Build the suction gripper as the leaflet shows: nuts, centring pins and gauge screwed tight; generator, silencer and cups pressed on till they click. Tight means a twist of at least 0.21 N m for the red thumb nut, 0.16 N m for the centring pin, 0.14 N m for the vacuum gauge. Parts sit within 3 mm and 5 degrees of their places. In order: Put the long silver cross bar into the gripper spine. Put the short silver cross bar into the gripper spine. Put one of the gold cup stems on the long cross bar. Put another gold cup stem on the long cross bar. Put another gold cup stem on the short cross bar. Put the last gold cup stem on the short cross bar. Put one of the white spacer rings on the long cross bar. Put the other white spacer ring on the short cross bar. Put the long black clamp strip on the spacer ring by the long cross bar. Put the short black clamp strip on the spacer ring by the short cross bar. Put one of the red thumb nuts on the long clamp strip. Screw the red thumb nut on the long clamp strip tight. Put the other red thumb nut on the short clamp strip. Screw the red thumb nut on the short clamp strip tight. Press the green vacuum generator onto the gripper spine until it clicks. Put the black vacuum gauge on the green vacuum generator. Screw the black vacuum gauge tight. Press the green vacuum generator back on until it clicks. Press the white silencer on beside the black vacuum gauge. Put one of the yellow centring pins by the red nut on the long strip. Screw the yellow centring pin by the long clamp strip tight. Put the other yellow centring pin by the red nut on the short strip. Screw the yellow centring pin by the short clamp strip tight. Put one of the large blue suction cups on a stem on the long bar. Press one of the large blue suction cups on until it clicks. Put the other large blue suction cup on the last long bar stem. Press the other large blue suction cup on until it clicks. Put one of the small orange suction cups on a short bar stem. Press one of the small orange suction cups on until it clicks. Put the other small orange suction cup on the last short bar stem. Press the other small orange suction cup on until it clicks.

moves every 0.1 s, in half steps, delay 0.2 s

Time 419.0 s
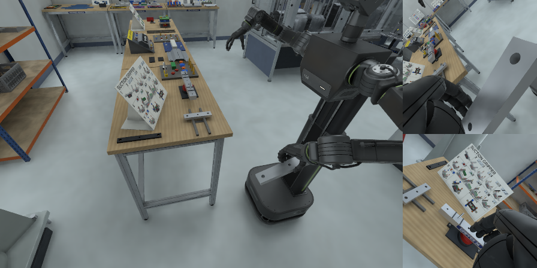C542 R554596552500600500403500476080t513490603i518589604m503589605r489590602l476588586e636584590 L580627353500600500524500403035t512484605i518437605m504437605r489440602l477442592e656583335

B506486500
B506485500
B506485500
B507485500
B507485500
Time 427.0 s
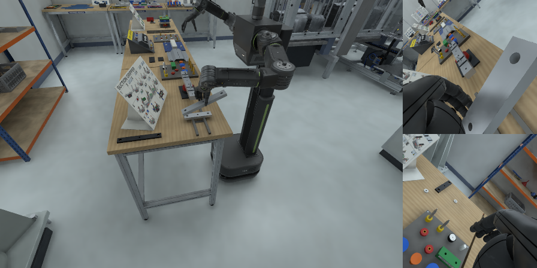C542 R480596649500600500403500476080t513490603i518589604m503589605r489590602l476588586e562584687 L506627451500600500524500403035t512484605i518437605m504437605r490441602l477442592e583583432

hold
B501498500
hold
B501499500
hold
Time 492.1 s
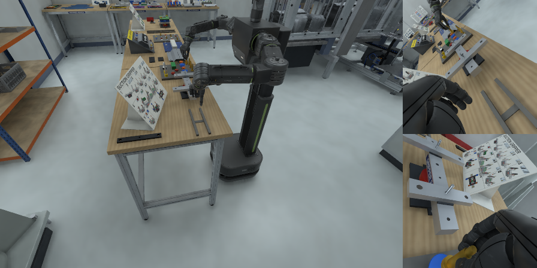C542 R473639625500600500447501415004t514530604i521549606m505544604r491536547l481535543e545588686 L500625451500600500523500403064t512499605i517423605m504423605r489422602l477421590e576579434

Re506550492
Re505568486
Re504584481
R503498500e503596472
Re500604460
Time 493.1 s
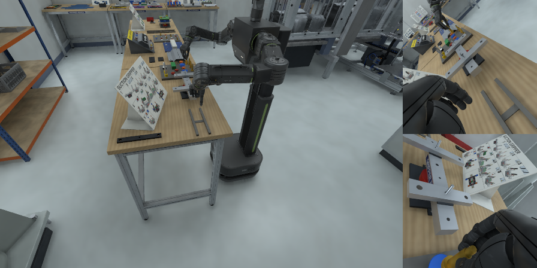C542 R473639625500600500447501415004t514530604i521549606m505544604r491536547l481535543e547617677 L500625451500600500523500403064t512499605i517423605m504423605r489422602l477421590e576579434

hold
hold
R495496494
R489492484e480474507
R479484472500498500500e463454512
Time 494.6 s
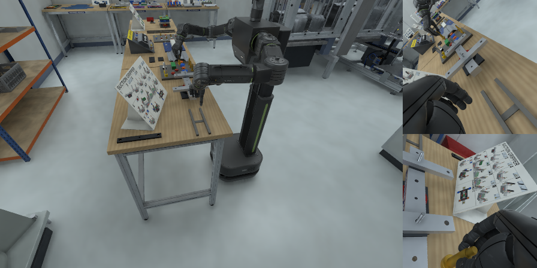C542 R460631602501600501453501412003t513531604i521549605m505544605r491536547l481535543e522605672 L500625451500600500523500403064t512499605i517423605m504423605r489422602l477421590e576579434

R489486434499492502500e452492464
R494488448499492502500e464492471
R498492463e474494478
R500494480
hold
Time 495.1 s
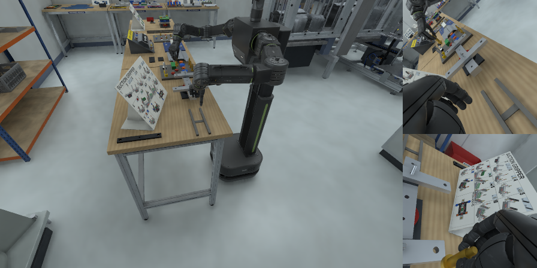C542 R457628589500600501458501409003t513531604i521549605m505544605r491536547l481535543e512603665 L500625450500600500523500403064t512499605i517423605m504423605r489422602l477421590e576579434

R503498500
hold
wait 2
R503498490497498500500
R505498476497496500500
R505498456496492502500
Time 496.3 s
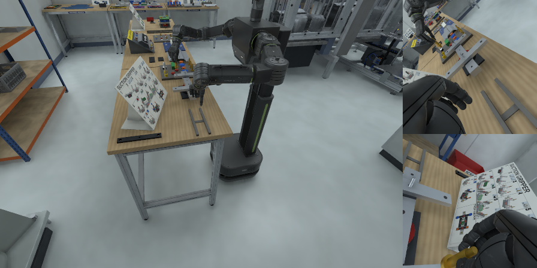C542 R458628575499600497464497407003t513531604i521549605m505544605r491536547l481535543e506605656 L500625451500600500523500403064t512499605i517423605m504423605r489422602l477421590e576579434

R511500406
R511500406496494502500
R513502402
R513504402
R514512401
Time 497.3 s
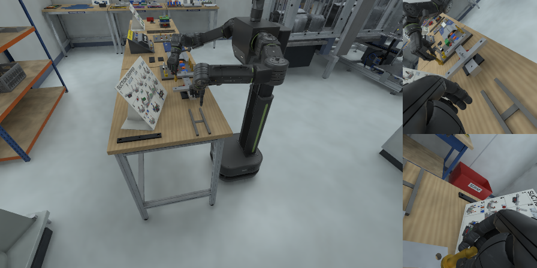C542 R461632534497600494472494404003t513531604i521549605m505544605r491536547l481535543e494610625 L500625450500600500523500403064t512499605i517423605m504423605r489422602l477421590e576579434

R502522494
hold
hold
hold
R500498503t503510497m500499500
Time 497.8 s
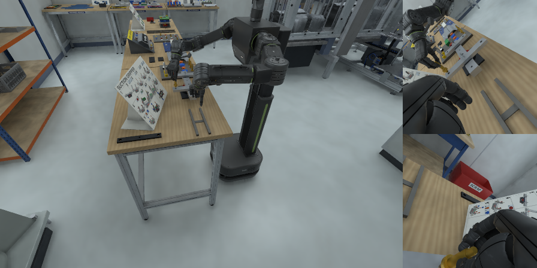C542 R461638530497600494471493404003t513531604i521549605m505544605r491536547l481535543e495612623 L500625450500600500523500403064t512499605i517423605m504423605r489422602l477421590e576579434

R499498502501500498500
R497498500505500496500
R497500500
R499502502
R500502503
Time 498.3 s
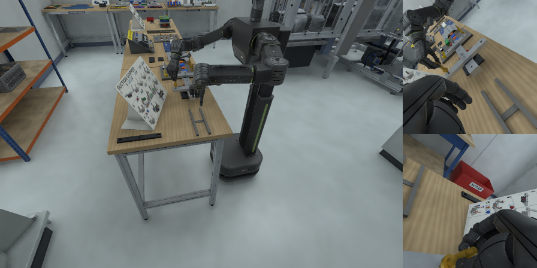C542 R461638530499600496471496404003t514530604i521549605m505544605r491536547l481535543e494612622 L500625450500600500523500403064t512499605i517423605m504423605r489422602l477421590e576579434

R502504504
R502506504
R502506501
R502506501
R502508501
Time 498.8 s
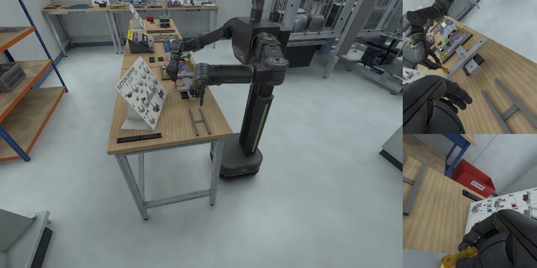C542 R461639530499600496471496404003t514530604i521549605m505544605r491536547l481535543e494612622 L500625450500600500523500403064t512499605i517423605m504423605r489422602l477421590e576579434

R500508503
R502508504
R502506504
R502506504
R502506501
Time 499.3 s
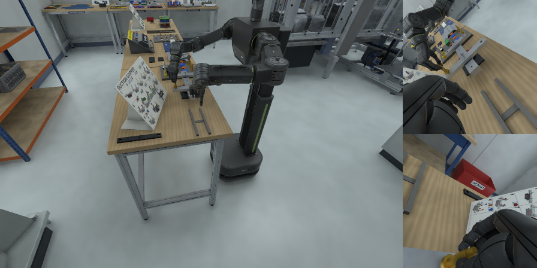C542 R461641530499600496471496404003t514530604i521549605m505544605r491536547l481535543e495613622 L500625450500600500523500403064t512499605i517423605m504423605r489422602l477421590e576579434

R502506501
hold
hold
hold
hold
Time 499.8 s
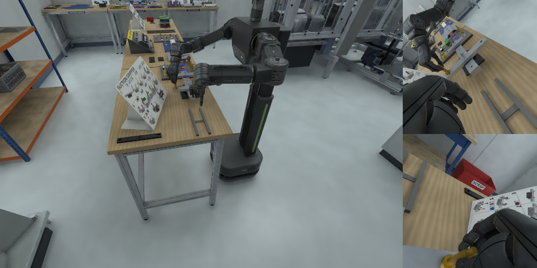C542 R461643530499600496471496404003t514530604i521549605m505544605r491536547l481535543e495614622 L500625450500600500523500403064t512499605i517423605m504423605r489422602l477421590e576579434

hold
R502498504
hold
hold
R502498504t501510497
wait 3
Rt501505499i499495499
Rt501500500i500499500
Rt500499500i500501500m500501500
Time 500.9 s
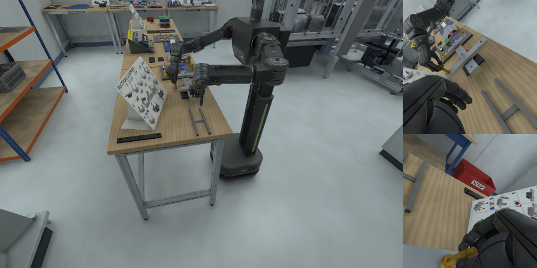C542 R461643530499600496471496404003t513530605i521549605m505544605r491536547l481535543e495614622 L500625450500600500523500403064t512499605i517423605m504423605r489422602l477421590e576579434

Rt500498500i500502500m500502500
Rt500498499i500502499m500503500
Rt500497499i500502499m500504500
Rt500492500i499508500m500514500r500500501l500499502
Rt499488500i499513500m500517500r501497503
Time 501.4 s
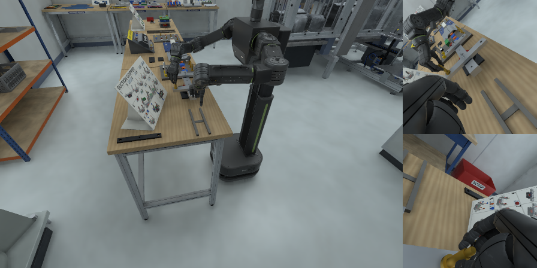C542 R461643530499600496471496404009t513527604i521552605m505546605r491536547l481535543e495614622 L500625450500600500523500403064t512499605i517423605m504423605r489422602l477421590e576579434

Rt499487500i499514500m500517500r500498505l501498504
Ri499508500r500499503
Rr500500502l501498503
Rr500500502l500499502
Rr500499502
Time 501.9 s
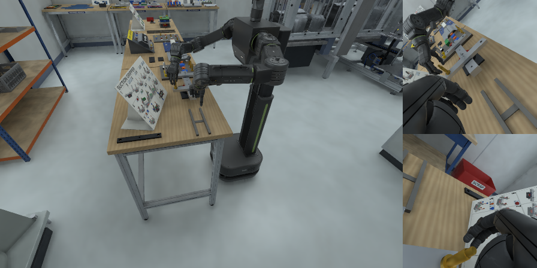C542 R461642530499600496471496404040t512513604i520566605m505566605r491534552l482533547e495614622 L500625450500600500523500403064t512499605i517423605m504423605r489422602l477421590e576579434

Rr500500502l500500501
Rr500500502l500500501
hold
Rl500500501
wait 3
R503482502501500498500
R503464502503500500500
R502444501504500498500
R500438503506498499500e479452492
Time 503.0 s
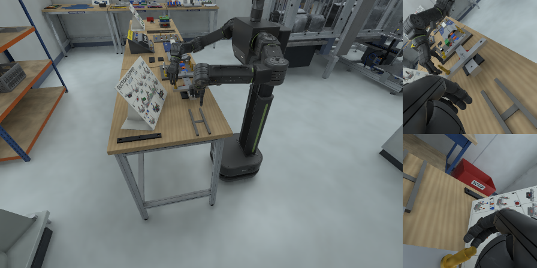C542 R461641530499600497471497404041t512513604i520566605m505566605r492533555l482532550e494613622 L500625450500600500523500403064t512499605i517423605m504423605r489422602l477421590e576579434

R500452517e480450510
R500474540503500500500e491464536
R501494576
R504502605
R502504627
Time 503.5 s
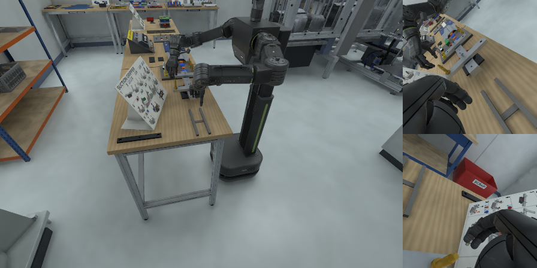C542 R460632534499600500472500404041t512513604i520566605m505566605r492533555l482532550e492605627 L500625450500600500523500403064t512499605i517423605m504423605r489422602l477421590e576579434

R503506637
R502506634
R502510624
R502512617
R503514612
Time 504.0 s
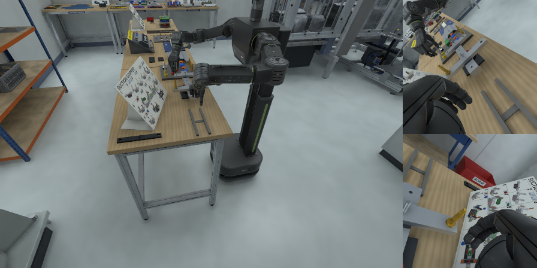C542 R461633560499600499471499404041t512513604i520566605m505566605r492533555l482532550e501605650 L500625451500600500523500403064t512499605i517423605m504423605r489422602l477421590e576579434

R505516614
R507520610
R508522609
R508524606
R511524606
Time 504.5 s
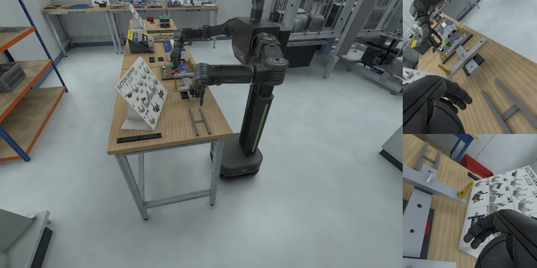C542 R461637584500600499471499404041t512513604i520566605m505566605r492533555l482532550e513601667 L500625451500600500523500403064t512499605i517423605m504423605r489422602l477421590e576579434

R515524604
R518520603
R522518601
R529516602
R538516599
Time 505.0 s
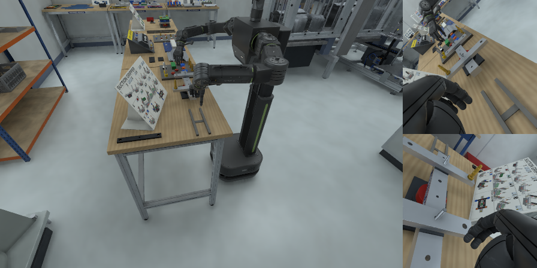C542 R464642607500600499471499404041t512513604i520566605m505566605r492533555l482532550e527593678 L500625451500600500523500403064t512499605i517423605m504423605r489422602l477421590e576579434

R548514599
R554514598
R556514595
R558518589
R552522577
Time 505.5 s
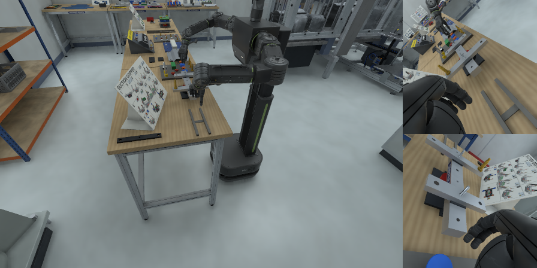C542 R473645628499600499471499404041t512513604i520566605m505566605r492533555l482532550e541578685 L500625451500600500523500403064t512499605i517423605m504423605r489422602l477421590e576579434

R544526565e531470506
R531530548
R520528533
R512522517
hold
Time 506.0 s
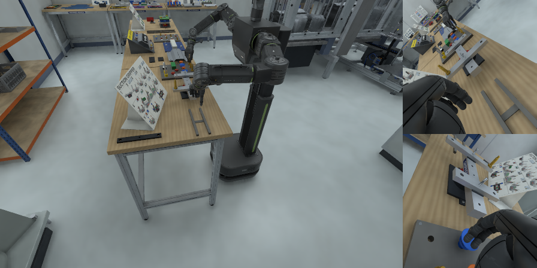C542 R482651643499600499471499404041t512513604i520566605m505566605r492533555l482532550e547570687 L500625451500600500523500403064t512499605i517423605m504423605r489422602l477421590e576578434

R504502501
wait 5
R501500498
hold
hold
hold
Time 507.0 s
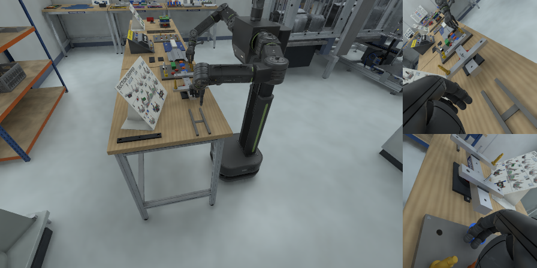C542 R483653644500600500471500404041t512513604i520566605m505566605r492533555l482532550e547570687 L500625451500600500523500403064t512499605i517423605m504423605r489422602l477421590e576578434

R506504499
R506508499
R507516500
R507520500501500498500
R507528500
R504530501
R504530501
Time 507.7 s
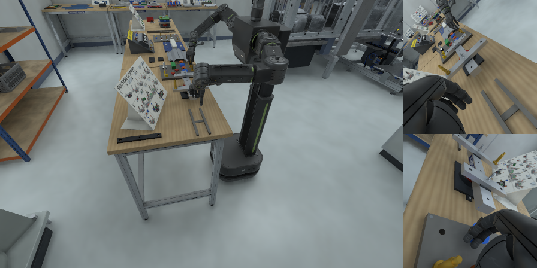C542 R484656644500600500472500404041t512513604i520566605m505566605r492533555l482532550e546572687 L500625451500600500523500403064t512499605i517423605m504423605r489422602l477421590e576578434

R503526502
R502522501
R502516501
R503510500
hold
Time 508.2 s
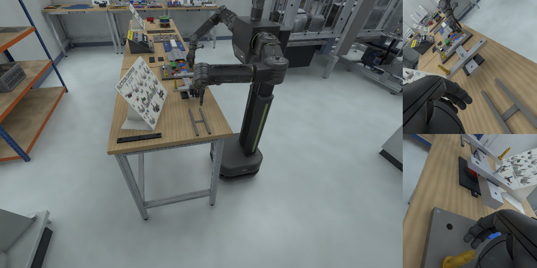C542 R484662644501600500471500404041t512513604i520566605m505566605r492533555l482532550e544575686 L500625451500600500523500403064t512499605i517423605m504423605r489422602l477421590e576578434

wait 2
Rt500503500i500497500m500498500
Rt500505500i500495500m500496500
Rm500496500
Rt500504500i500495500m500496500
Rt500504500i500495500m500496500
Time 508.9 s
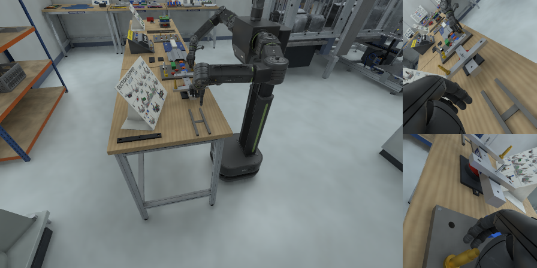C542 R484663644501600500471500404035t512515604i520563605m505564605r492533555l482532550e544575686 L500625451500600500523500403064t512499605i517423605m504423605r489422602l477421590e576578434

Ri500495500m500496500
Rt500503500i500495500m500496500
Rt500503500i500495500m500496500
Rt500503500i500495500m500496500
Rt500504500i500495500m500496500
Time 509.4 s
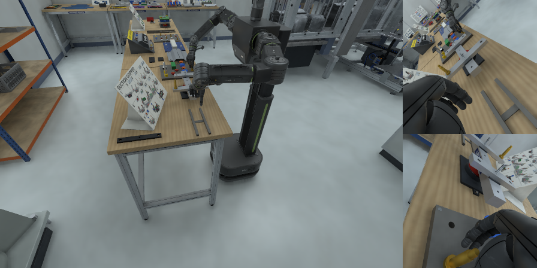C542 R484663644501600500471500404024t513520604i520556605m505558605r492533555l482532550e544575686 L500625451500600500523500403064t512499605i517423605m504423605r489422602l477421590e576578434

Rt500504500i500495500m500496500
Rt500504500i500495500m500496500
Rt500504500i500495500m500496500
Rt500504500i500494500m500496500
Rt500504500i500494500m500496500
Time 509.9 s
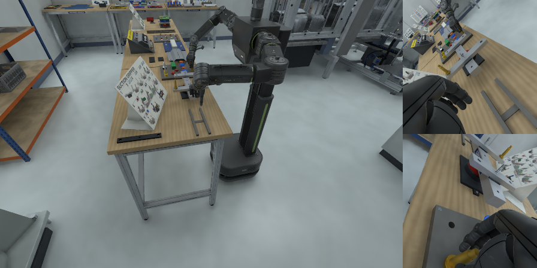C542 R484663644501600500471500404012t513525604i520549606m505552605r492533555l482532550e544575686 L500625451500600500523500403064t512499605i517423605m504423605r489422602l477421590e576578434

Rt500499500i500499499m500495500
Rt500503499i499497498m500499499
Rt501509497i499496498m500498498r500501499l501501499
Rt501513496m500498498r500500497l501501498
Rt501509498
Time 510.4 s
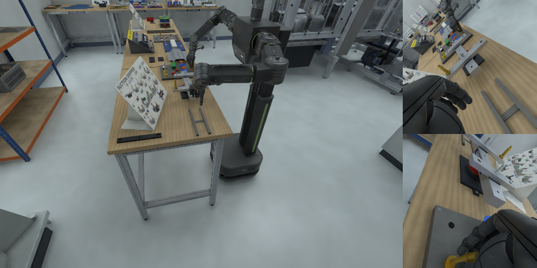C542 R484663644501600500471501404008t513526605i520545605m505549605r492533555l482532550e544575686 L500625451500600500523500403064t512499605i517423605m504423605r489422602l477421590e576578434

Rm500496498r500500498l500500498
R503498500i499496498m500494498r500500498l500500498
Rt500508498r500500498
Ri499496499r500500498l501500498
Rt501509497r500500498
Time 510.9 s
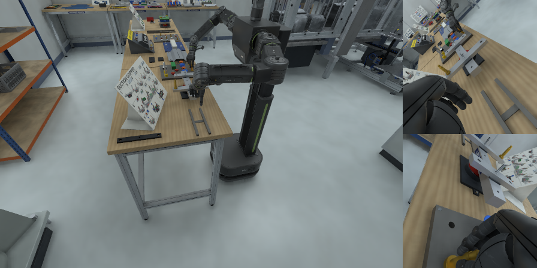C542 R484663644501600500471500404005t513529604i520544605m505550605r492534552l482533547e544575686 L500625451500600500523500403064t512499605i517423605m504423605r489422602l477421590e576578434

Rm500494497r500500498l500500498
Rt501509497r500501498
Ri499496498m499493497
Rt501510497r500501499l500501499
Rr500501499
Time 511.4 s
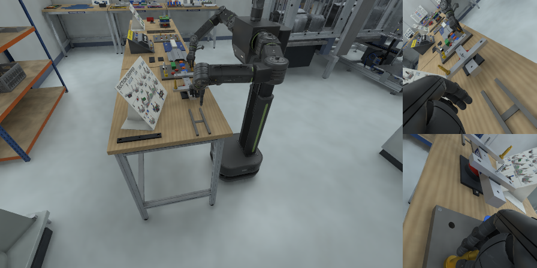C542 R484663644501600500471500404004t513529604i520543605m506549605r492534549l482533544e544575686 L500625451500600500523500403064t512499605i517423605m504423605r489422602l477421590e576578434

hold
Rl500501499
Rt501511497r500501499
Rm500493497
Rm500492497
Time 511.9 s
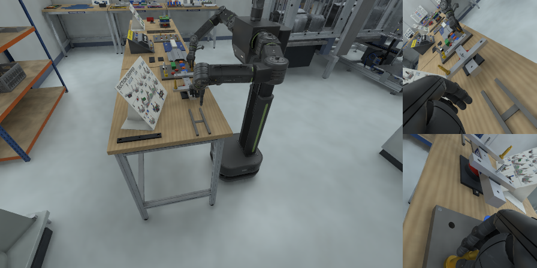C542 R484663644501600500471500404004t513529604i520543605m505549605r492535548l482535543e544575686 L500625451500600500523500403064t512499605i517423605m504423605r489422602l477421590e576578434

hold
hold
R502496501
R503494500
R501490498
R501488498t500511496m500492496
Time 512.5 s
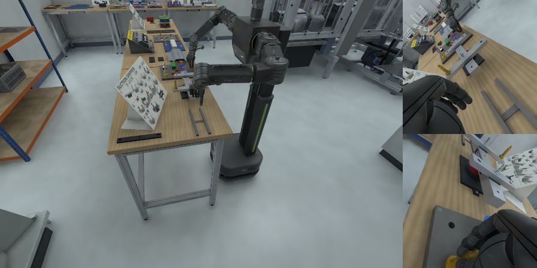C542 R484663644501600500471501404004t513530604i520543605m505549606r492536547l482535543e544575686 L500625451500600500523500403064t512499605i517423605m504423605r489422602l477421590e576578434

R500484500
R500482500
R500484500
R502490501
hold
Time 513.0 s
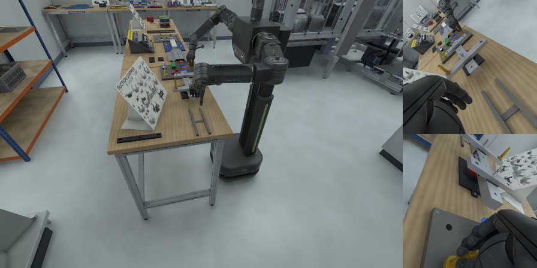C542 R484660644501600500471500404004t513530604i520543605m505549605r492536547l482535543e545573687 L500625451500600500523500403064t512499605i517423605m504423605r489422602l477421590e576578434

hold
hold
R499484494
R497468488
R494444475
R492428464t499511496i499497499
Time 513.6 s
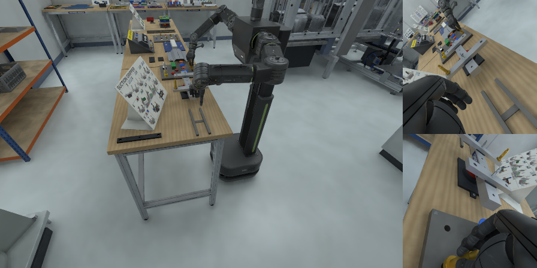C542 R484658643501600500471501404004t513530604i520543605m505549605r492536547l482535543e546572687 L500625451500600500523500403064t512499605i517423605m504423605r489422602l477421590e576578434

R493416452
R497416440
R501428428
R504440418
R507452408
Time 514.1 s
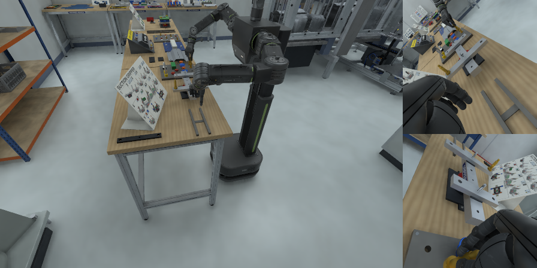C542 R482642634501600501471501404004t513530604i520543605m505549605r492536547l482535543e547569687 L500625451500600500523500403064t512499605i517423605m504423605r489422602l477421590e576578434

R511458398
R514462391
R518468386m500491495
R524478385
R527486388
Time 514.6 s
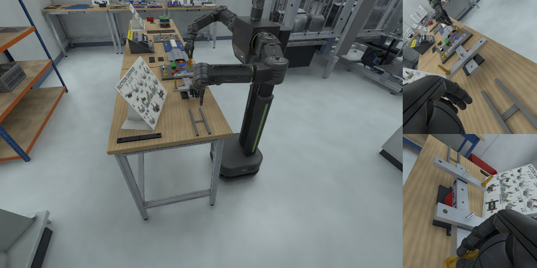C542 R484633613501600501472501404003t513530604i520543605m505549605r492536547l482535543e540577685 L500625451500600500523500403064t512499605i517423605m504423605r489422602l477421590e576578434

R532492391497500500500
R534492391
R540494390496500502500
R543496390
R545498394
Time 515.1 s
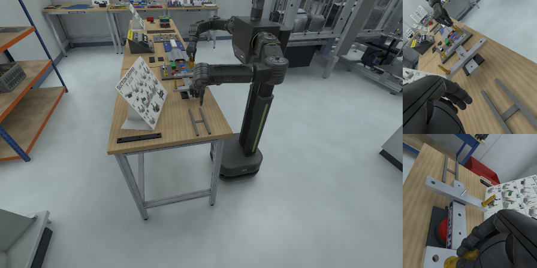C542 R489630589501600500472501404003t513530604i520542605m505549605r492536547l482535543e524595676 L500625451500600500523500403064t512499605i517423605m504423605r489422602l477421590e576578434

R546498395497500500500e425564414
R547498398e423536412
R548502399497500500500e422510411
R552506397e421490406
R557510398e424482398
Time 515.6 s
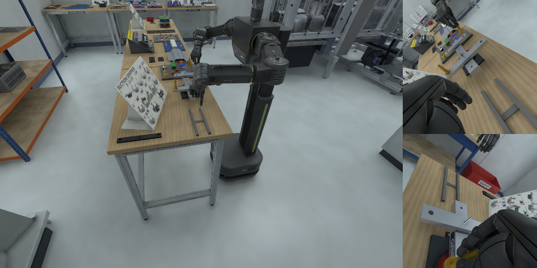C542 R499630565500600499471499404003t513530604i520542605m505549605r492536547l482535543e508606658 L500625451500600500523500403064t512499605i517423605m504423605r489422602l477421590e576579434

R550518410e438484406
R540526430e458488423
R525532454e476492452
R515534474e489502474
R507526490e497506490
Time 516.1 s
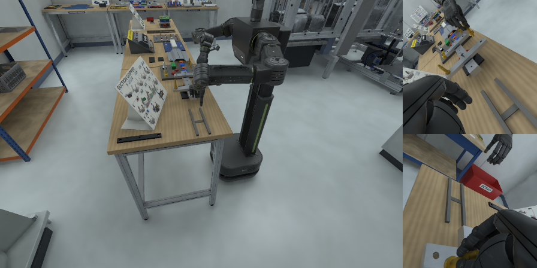C542 R508634545500600499471499404003t513530604i520542605m505549605r492536547l482535543e495603639 L500625450500600500523500403064t512499605i517423605m504423605r489422602l477421590e576579434

hold
Rt498507498i499499500m500493497
hold
hold
hold
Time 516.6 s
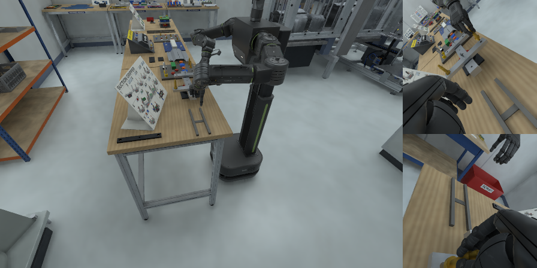C542 R509638543500600498471498404004t513529604i520543605m505549605r492536547l482535543e495604638 L500625450500600500523500403064t512499605i517423605m504423605r489422602l477421590e576579434

hold
R501498506
hold
hold
hold
